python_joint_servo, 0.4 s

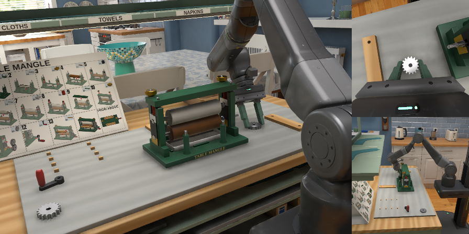R joints 16 57 65 -3 88 -5, 523 -208 808, -49 9 -87, 18 98 0, 42. Torso joints 376. Base. Camera -240 480 1184, 84 -44 -32, -49 -87 -7
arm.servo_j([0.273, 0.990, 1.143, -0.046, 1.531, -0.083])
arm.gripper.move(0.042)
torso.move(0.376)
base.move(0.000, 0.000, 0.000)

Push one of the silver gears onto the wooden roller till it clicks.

arm.servo_j([0.272, 0.975, 1.142, -0.046, 1.543, -0.089])
arm.gripper.move(0.033)
